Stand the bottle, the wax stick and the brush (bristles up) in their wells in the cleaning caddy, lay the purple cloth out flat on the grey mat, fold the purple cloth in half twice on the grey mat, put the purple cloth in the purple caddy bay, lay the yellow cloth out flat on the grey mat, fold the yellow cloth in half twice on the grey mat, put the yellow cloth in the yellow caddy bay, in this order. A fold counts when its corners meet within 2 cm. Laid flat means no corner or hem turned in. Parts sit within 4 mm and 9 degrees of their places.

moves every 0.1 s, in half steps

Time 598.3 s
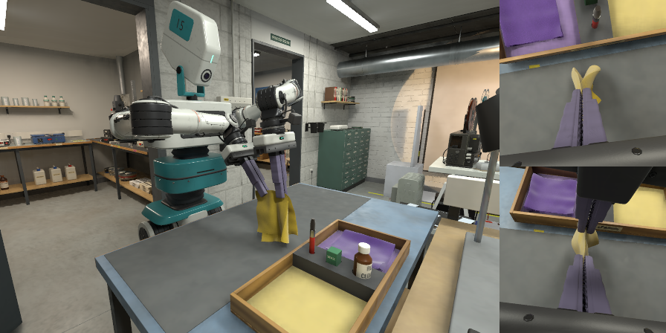C512 R513557422546575453428501431002e447501388 L523555412513599489429501430002e540478490

hold
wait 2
R504496501498500499500 L504496501498500499500
R509494502497500497500 L509492502495500496500
R517490504495500493500e511488509 L516486503492500494500
R525486505492500491500e517472517 L523482506491500492500
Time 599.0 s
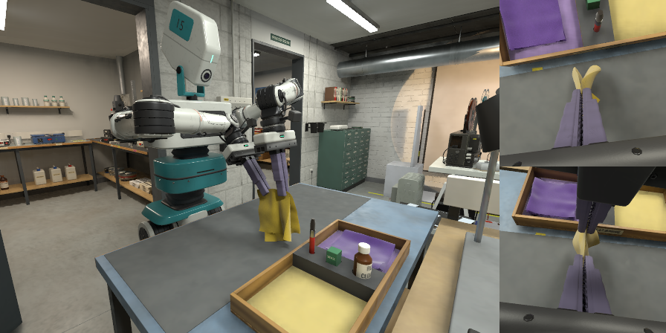C512 R515555423548573452428501431002e449500389 L525553412515598486429501430002e540476492

R532482505489500488500e522464523 L531476507489500488500
R536482506487500487500 L533470507487500487500
R535482505486500486500e524484527 L532470508487500487500e505472532
R533482504484500485500e523474529 L531472507486500486500
R532484502485500483500e522466533 L529474506485500483500
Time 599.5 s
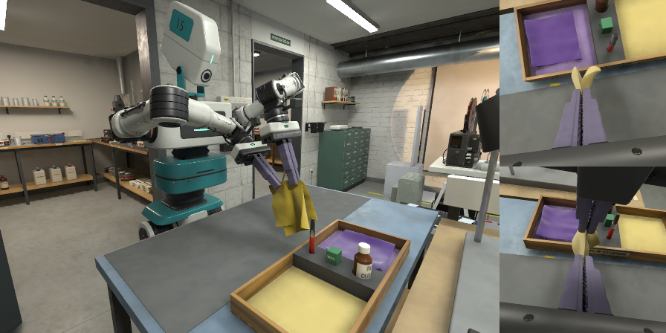C512 R525551424556560443428501431002e455492397 L534545414527593474429501430002e543470501

R530486501485500483500e521462535 L529476506485500483500
R528486500484498485500e521464538 L526476506484500485500
R527486499484500485500e521468540 L525476505484500485500
R525488497484500485500e521472540 L523478503485500483500
R524490496484500485500 L518480500485500483500
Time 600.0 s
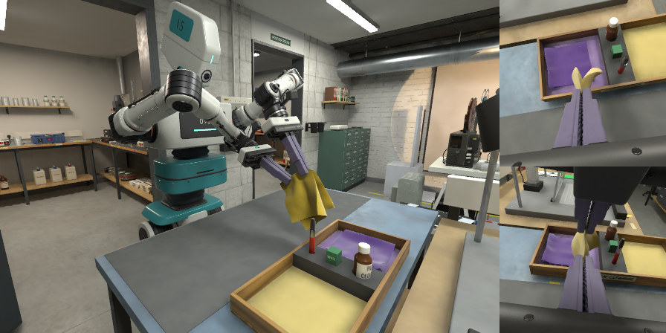C512 R533547424564541435429502430002e461483408 L541539415541582461429502430003e544465508

R521492494485500483500 L515482497484500485500
R518494491485500483500 L513486497484500485500
R515496491484500485500 L509488495484500485500
R512498492484500485500 L508488494485500483500
R512496489483500483500 L507488495485500483500
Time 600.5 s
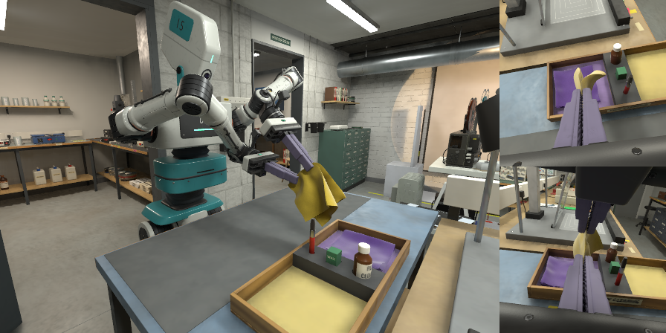C512 R537545422569521431429503430002e466486414 L544535414553568450429502429002e543463510

R512496489483500483500e517512524 L505488494483500483500
R510498490486500486500 L507490495486500486500
R509498492489500488500 L504492495489500488500
R505498494494500492500 L503494497492500491500
R503498497497500495500 L501496498495500493500
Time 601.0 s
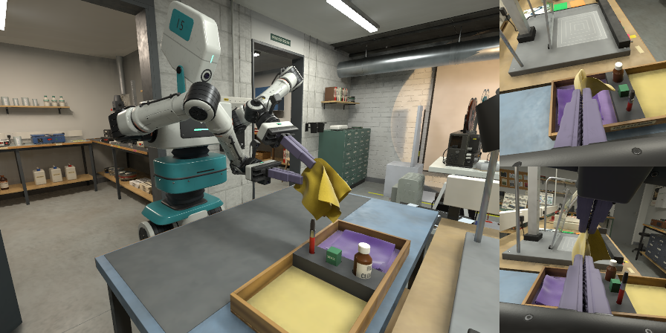C512 R540544419571504429429503429002e470490418 L545532413560555442430502429002e543463509

R501500498
hold
hold
hold
hold
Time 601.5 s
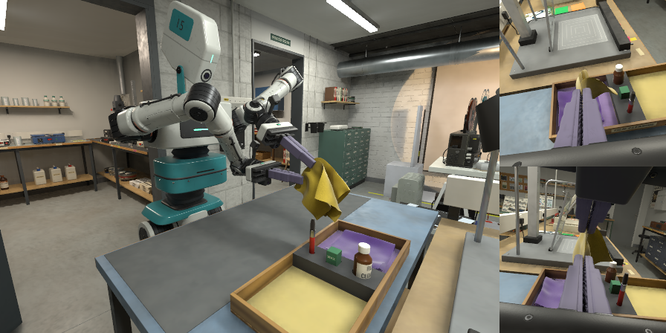C512 R540544419571502429429503429002e470490418 L545532413561554442430503429002e542463508

hold
hold
hold
hold
hold
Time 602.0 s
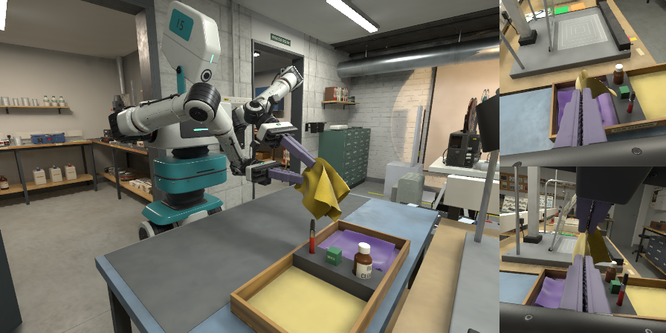C512 R540544419571502429429503429002e470490418 L545532413561554442430503429002e542463508

hold
hold
R500500500500500500540
R500500500500500500540
R500500500500500500540
R500500500500500500540
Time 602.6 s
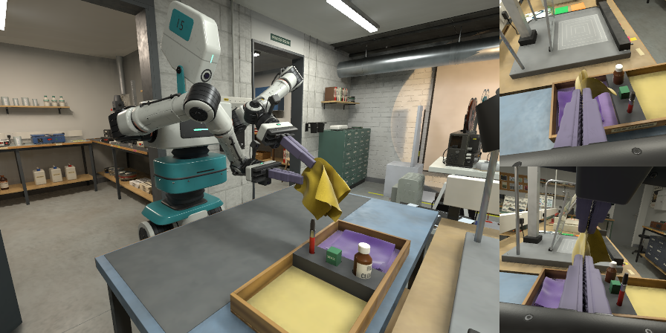C512 R540544419571502429429503429007e470490418 L545532413561554442430503429002e542463508

R500500500500500500539
hold
hold
hold
hold
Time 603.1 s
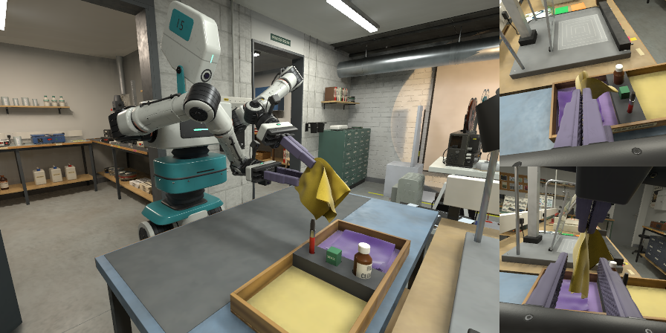C512 R540544419571502429429503429046e470490418 L545532413561554442430503429002e542463508

hold
hold
hold
hold
hold
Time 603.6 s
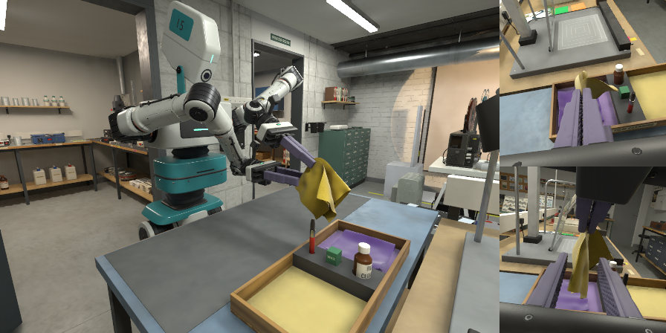C512 R540544419571502429429503429046e470490418 L545532413561554442430503429002e542463508

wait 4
R499502502 L500502500
R497502503503500503500 L499504502503500503500
R495504506505500507500 L499506504505500507500
R494504508508500509500 L498508506508500509500
R492506509510500510500 L497512507511500512500
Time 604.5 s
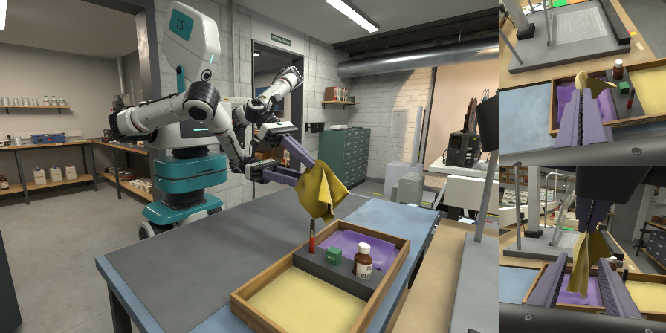C512 R539545420571506430429503429046e469489417 L545533413559557443430502429002e543463509

R491506511511500512500 L495512506513500513500
R490508512513500513500 L495512506513500513500
R489508514514500514500 L495514509513500513500
R490508512514500514500 L497514510513500513500
R491508514513500513500 L495514509511500514500
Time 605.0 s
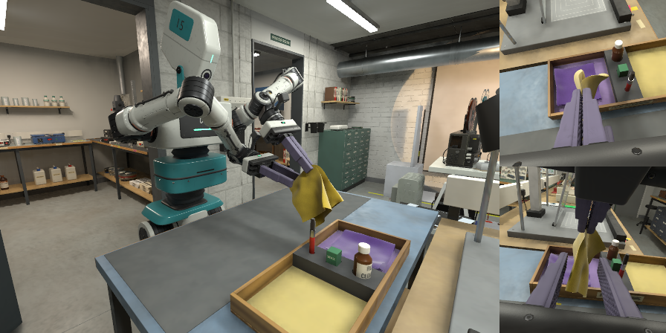C512 R536547424569525432429503430046e466487413 L544537416551571452429503429002e544464511

R493508512513500513500 L494516508513500516500
R493506512513500513500 L495516509513500513500
R492504509511500512500 L495514509511500512500
R494504511510500510500 L497510507510500510500e498500499
R497504507 L499508504
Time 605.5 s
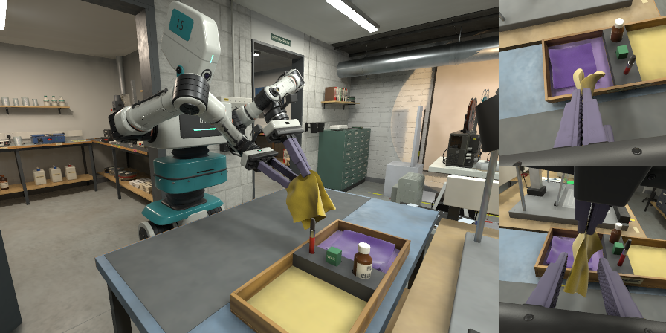C512 R535549427565539435429502430046e464485410 L543541418542581460429502430002e545465511

R497504503503500503500 L499504502503500503500
hold
R500500500502500501500 L500500500
hold
hold
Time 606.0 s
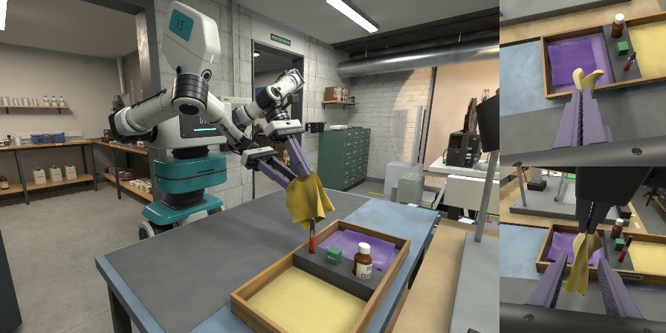C512 R534549427564542436429502430046e464485410 L542541418540583462429502430002e545465511

hold
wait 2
R495500503e501492506 L503498500
R488500511502500501500 L504496498
R479498519503500503500 L507492495
R471498526505500504500 L508488494
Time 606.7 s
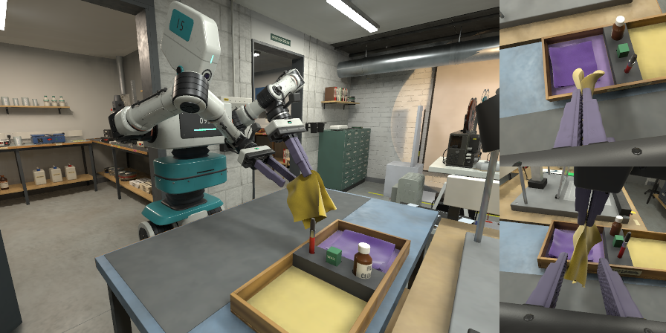C512 R531549430564544437429502430046e464484411 L544540418540583462429502430002e545465511

R466498529503500505500 L509488492
R464498528503500505500 L511486493
R466498513505494507500e488476496 L505488497500502500500
R465500492504488508500e468456479 L501488498500506500500
R465500467505482509500 L496490502498508499500
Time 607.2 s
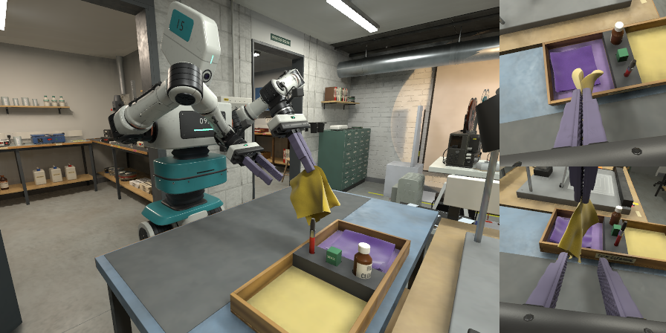C512 R521549433565550443434501425046e461479410 L545537417539583460427502432002e545465512

R465502451506476512500e418468418 L492494506498510499500
R465500441506472512500 L489496507500512500500
R464500440506472512500 L488496508500512500500
R465500441506472512500e366502414 L488496508499510502500
R465498441506472512500 L488494508499510502500
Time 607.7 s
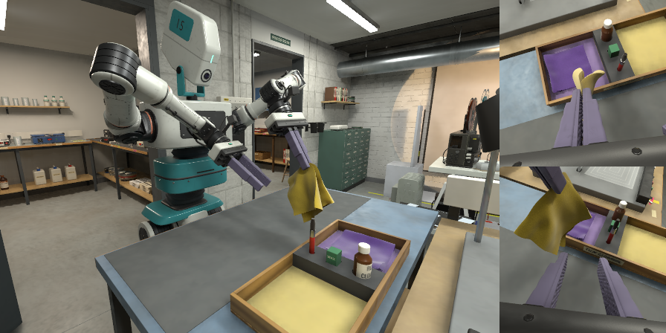C512 R511549417571561464456499410046e431475386 L542535419535582455420501440002e547465517

R464500440506474512500 L488494508500512500500
R464498443506472512500 L488496511500512500500
R465498448505472509500e362508486 L487496510500512500500
R464500453505472507500e376524494 L484496507500514500500
R465502461503472500500e384548496 L481496505497518500500
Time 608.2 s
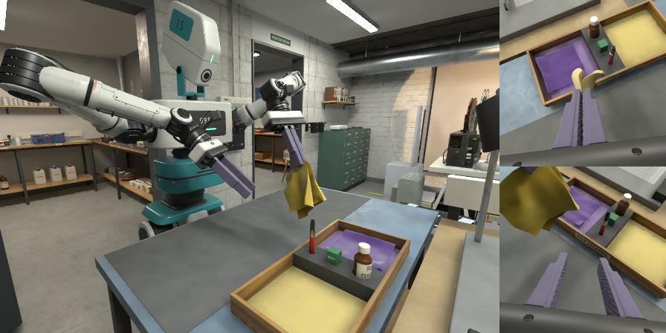C512 R501548403572568487481501402046e392479378 L538534421529582451413501450002e549465522

R465504467502470494500e392560503 L476498504497520500500
R465508474501470493500e400562512 L472500503497522500500
R465508477500472490500 L470500502500524500500
R465506477499472489500e424554523 L472500503500522500500
R466504478499472489500 L472500503497520500500
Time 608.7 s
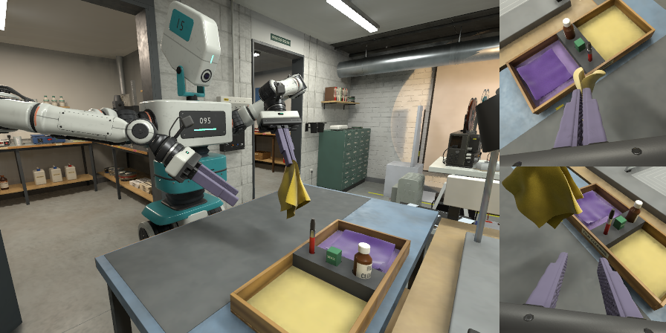C512 R491550395579561508508502400046e366495381 L530534422519581444405501470002e551468526

R465506479499474492500 L473502501497522500500
R468504479499474492500e461542520 L473502501500522500500
R470504483502472488500 L473500501499522502500e502504510
R469504488503472487500 L470500502497524500500
R473502496504474483500 L467498502497528500500
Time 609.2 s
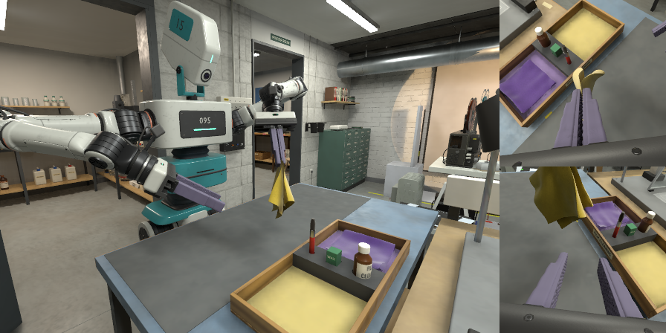C512 R482551391581551529533501405046e356504387 L522534423506580440400501491002e553470529

R478506508506476479500 L464500499497530500500
R483506512509480479500 L464500499497530500500
R481506513509480479500 L464500499497530500500
R483506515509480479500 L464502499498530499500
R484504513509482479500 L467500499498528499500
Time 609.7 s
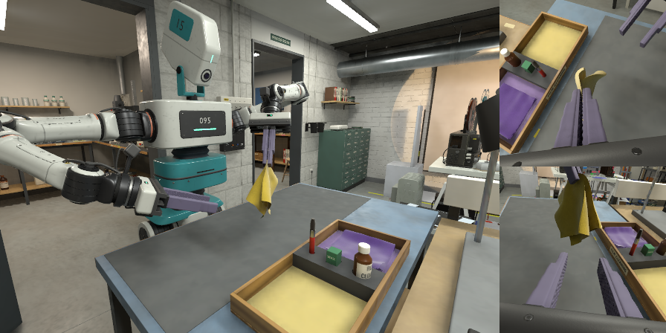C512 R477553394582532548551501414046e355506387 L513534423489579439402502520002e555475530

R487504510508486484500 L473500499497522500500
R491502508506490489500 L482498500499514502500
L490500502500508500500
hold
R500500500498500499500
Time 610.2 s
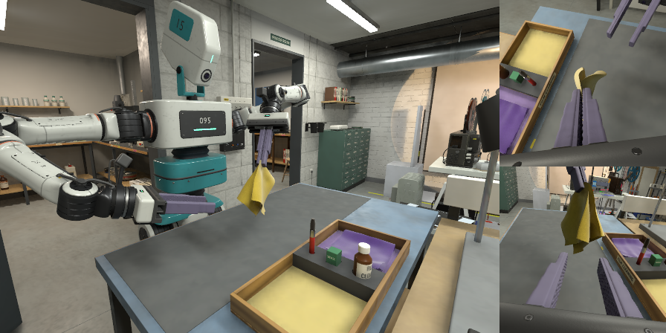C512 R475553395581524554556501417046e357507385 L509534423483578440404502529002e556477530

hold
hold
hold
hold
hold
hold
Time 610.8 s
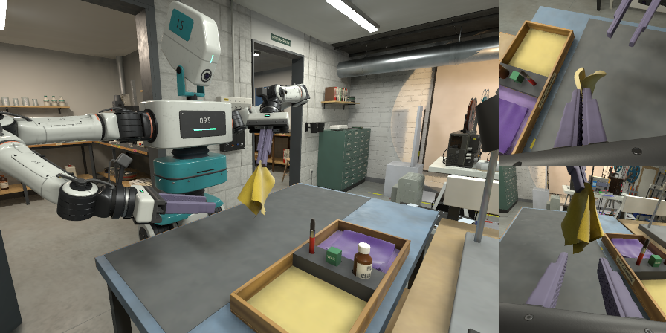C512 R475553395581524554556500417046e357507385 L509534423483578440404502529002e556477530

hold
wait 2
L500500500500498500500
R503500500 L498500499500496500500
R507500501496498499500 L497500500500494500500
R512500502494498498500 L499500502500490500500e491482498
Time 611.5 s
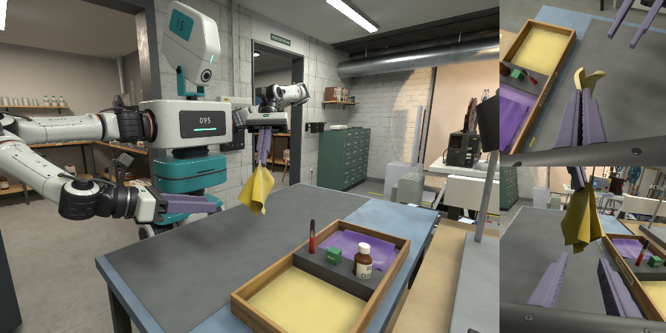C512 R476553395580525554556498417046e358507385 L509534423485578439403502525002e556476529

R514500501493498497500 L500502500500484500500
R514498501493498497500 L498500499500482500500
R517498501491498498500 L498500499500480500500
R517498501490498497500 L499500502500480500500
R519498502491498495500 L499500502500480500500
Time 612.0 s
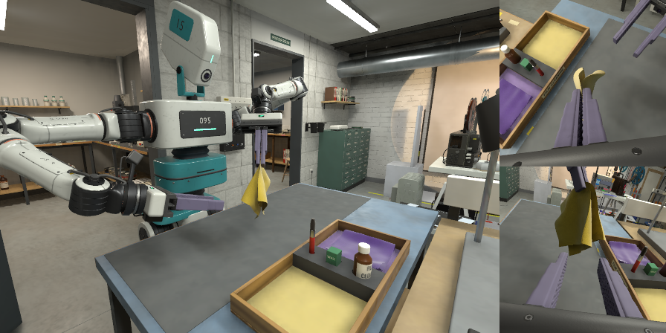C512 R481553396580526554558489419046e361506383 L509534423497578438400502507002e553470527

R519500502491498495500 L497498500500478500500
R519500502490498497500 L497500500500478500500
R517498501490498497500 L500500500500480500500
R519498502491498495500 L498500499500480500500
R519498502491498495500 L496500499500480500500
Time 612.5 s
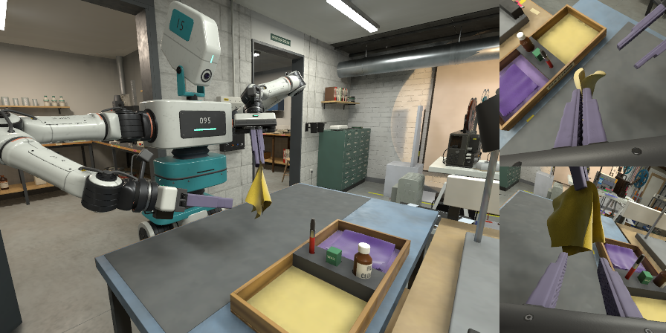C512 R486553396580528553559480422046e365506381 L508534422509578438401501487002e549465522

R517498501491500495500 L494500498501480498500e476474475
R518498500490500497500 L494500498501480498500
R517498501490498497500 L494500498500478500500
R520498501491498495500 L494500495498478499500
R519498502491498495500 L493500497500480500500
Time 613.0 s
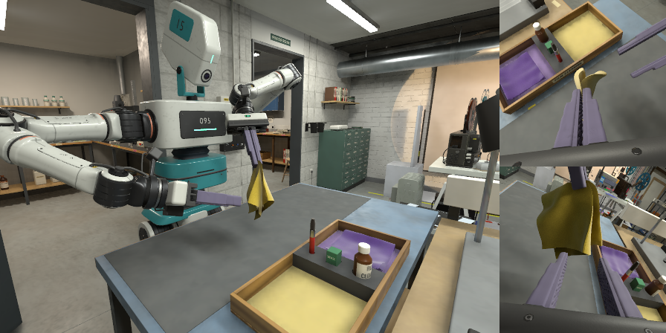C512 R491552397580530552559470425046e368506379 L506534422522578441405502468002e542459514

R517498501490498497500 L493500497500480500500
R517498501490498497500 L494500498500480500500
R517498501493498497500 L494498498500480500500
R514498501493498497500 L495498496500484500500
R512498502 L495500496500488500500
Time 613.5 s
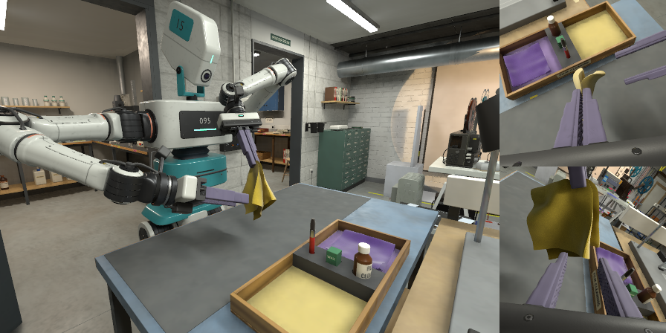C512 R496551397580531551560462429046e372505378 L505534421532578446412502452002e536456507

R509498502497500497500 L498502499500492500500
L498502499500494500500
R502500501
hold
hold
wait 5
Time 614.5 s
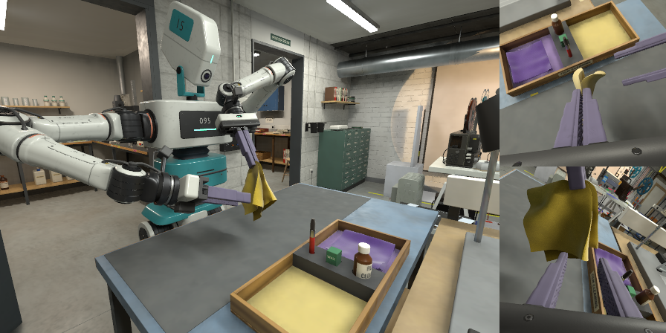C512 R497551397581531550559461429046e373506377 L504534420533578447414502449002e534456505

R503502503
R509504505
R516506508
R521508512
R524510515
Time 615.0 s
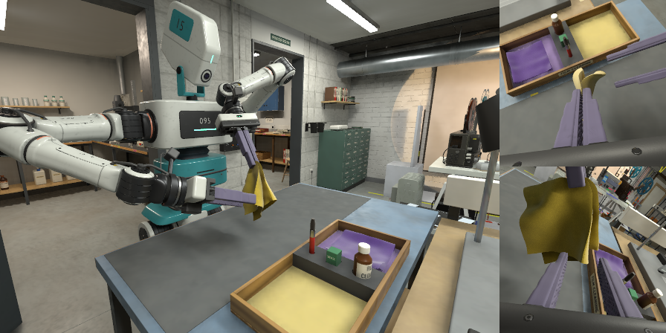C512 R500553399581531551559461429046e376506376 L504534420533578447414502449002e534456505

R526510519e526496490
R526510516
R523510513 L499500502
R517508511499500502500
R511504506
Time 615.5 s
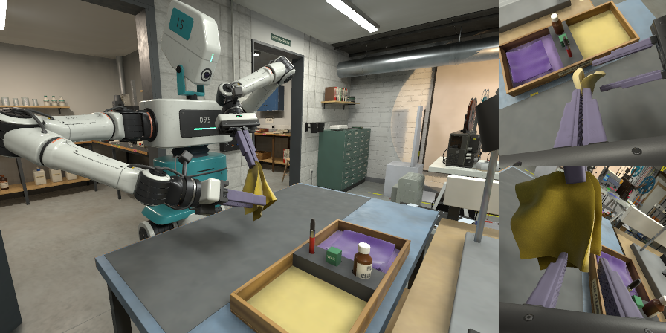C512 R507555403580532550560461430046e382506374 L504534421533578447414502449002e534455504

R505502504
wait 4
R500500500500500500495
hold
hold
hold
R500500500500500500495
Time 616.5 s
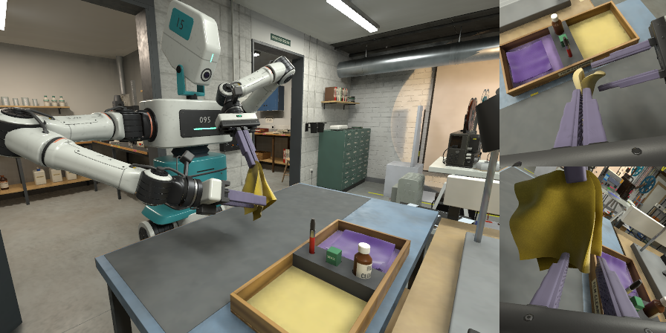C512 R507556404580532550560461430041e383506374 L504534421533578447414502449002e534455504

hold
R500500500500500500495
hold
R500500500500500500495
hold
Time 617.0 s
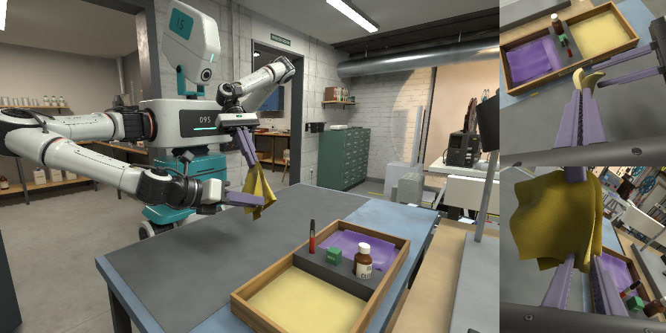C512 R507556404580532550560461430026e383506374 L504534421533578447414502449002e534455504

R500500500500500500495
hold
R500500500500500500495
hold
R500500500500500500495
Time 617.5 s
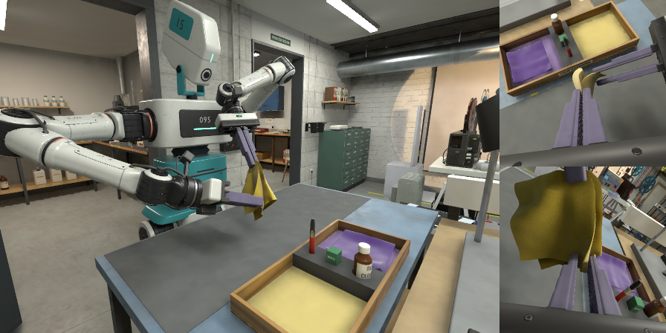C512 R507556404580532550560461430016e383506374 L504534421533578447414502449002e534455504

hold
R500500500500500500497
hold
R500500500500500500497
hold
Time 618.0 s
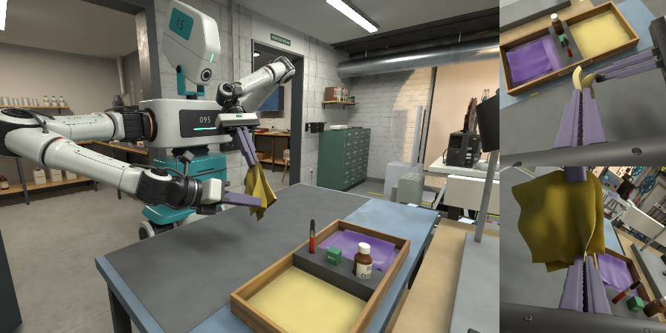C512 R507555404580532550560461430002e383506374 L504534421533578447414502449002e534455504

hold
hold
hold
R500500500500500500505
hold
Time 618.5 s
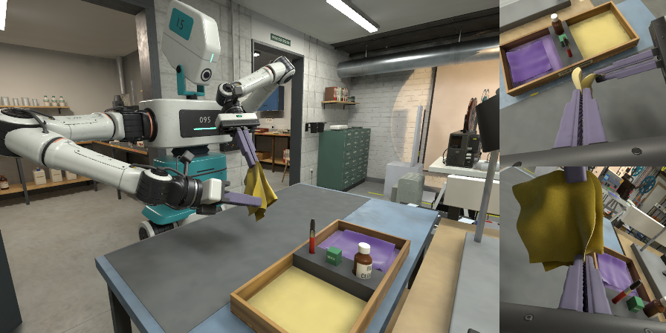C512 R507555404580532550560461430002e383506374 L504534421533578447414502449002e534455504

hold
hold
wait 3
R498496499499500502500 L500498500
R497490497499500504500 L500494500
R492478494500500510500 L500486500
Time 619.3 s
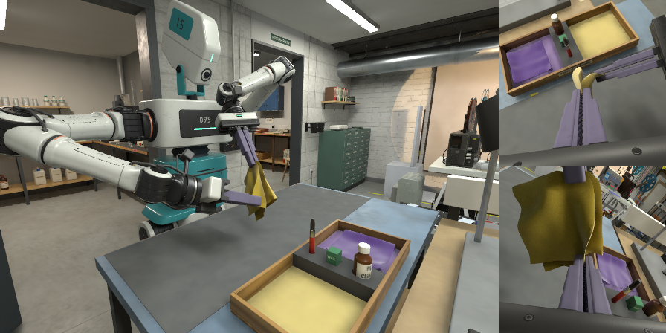C512 R507555403580533550560462430002e383505374 L504534420533578447414502449002e534455504

R488468493499500517500 L500482500
R485458490497500523500 L501478498
R484452485497500526500 L501474498
R481450485499500527500 L500472500
R480450486497500526500e501456511 L500474500
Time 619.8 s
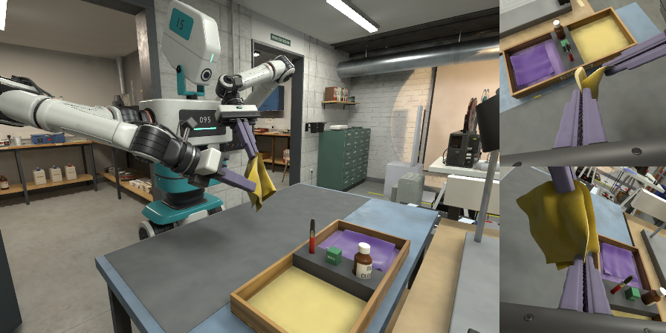C512 R502543400571550549566474430002e382489376 L504527420533578447414502449002e534453507

R482450490497500526500e502472507 L498474499e493492512
R484448492498500524500 L497472497
R482446493498500524500e512466507 L498472496
R481446498498500524500 L500476497
R481444495498500524500 L501474496
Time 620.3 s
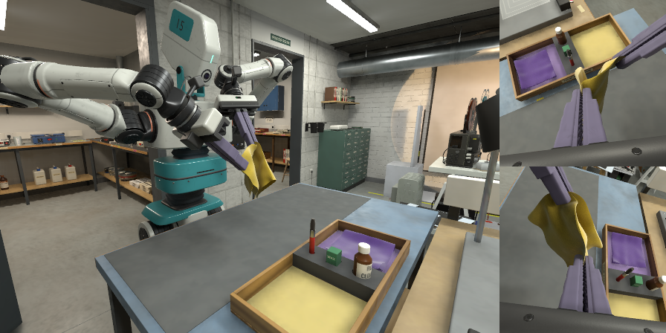C512 R497530398559565548571487430002e384480379 L504521420533578447414502449002e532452509

R481442495498500522500 L498474496
R484450497498500519500 L498478496
R486460499499500517500e520464514 L498482496
R491474498500500513500 L500488497
R496486499 L500494500
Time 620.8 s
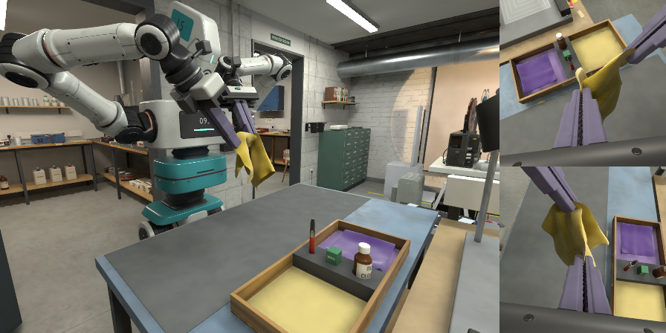C512 R493516397545576546572500430002e389471382 L504514419533578447414502449002e531451510

R498494499
R498496499500500500500
hold
hold
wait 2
L500500500500500500540
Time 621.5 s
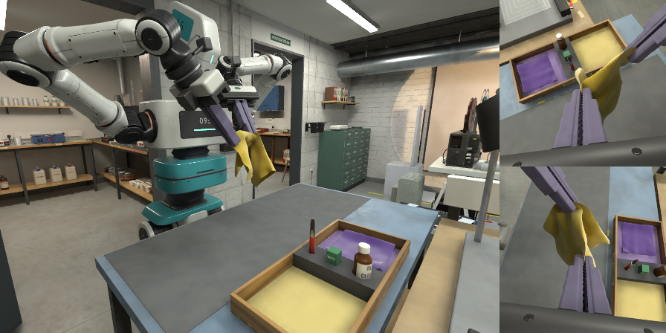C512 R492515397545577546572500430002e389470382 L504514419533578447414502449002e531451510

L500500500500500500540
L500502500500500500540
L500500500500500500540
L500500500500500500527
hold
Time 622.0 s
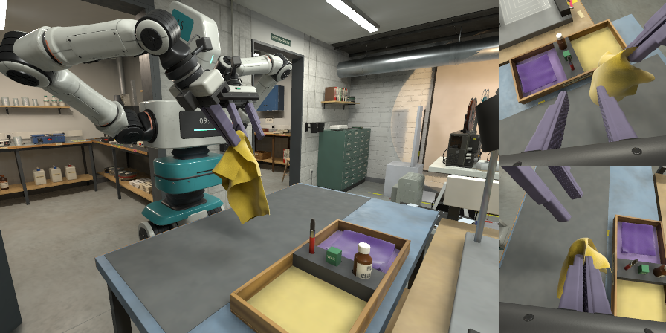C512 R492515397545576546572500430002e389470382 L504514419533578447414502449047e531451510

hold
hold
hold
hold
hold
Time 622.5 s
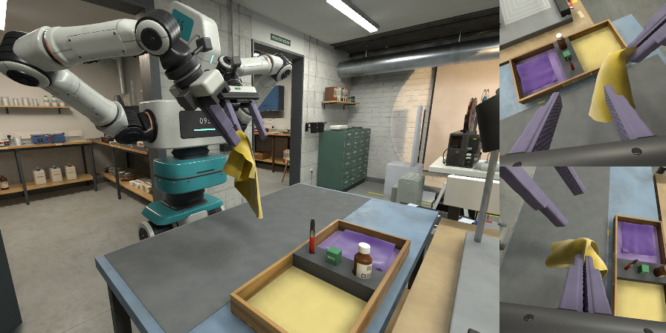C512 R492515397545576546572500430002e389470382 L504514419533578447414502449064e531451510

R498500499499500502500 L502500504500498503500
R498498499495498503500 L504500508502496507500
R497494497491496505500 L510500516503494513500
R495492496487496507500 L514502524502494517500e526508531
R495490496484494507500 L515502533501492524500
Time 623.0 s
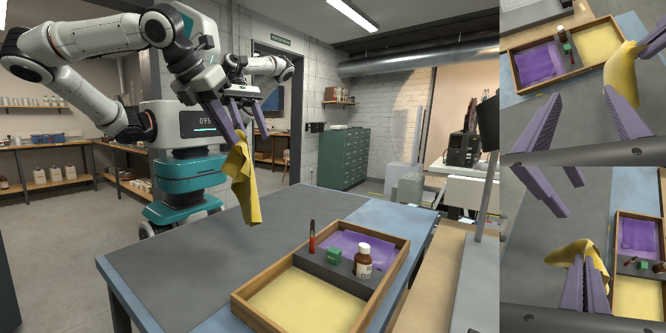C512 R492514396541581542573498432002e391467383 L506514422528581449416495445064e535452514

R494488495481492510500 L517498537503488528500
R495488493480492512500 L518500538504488529500
R495488493480494509500 L518502535504488527500
R494488495480494509500 L516502534504488527500
R491488495481492510500 L516502531503488528500
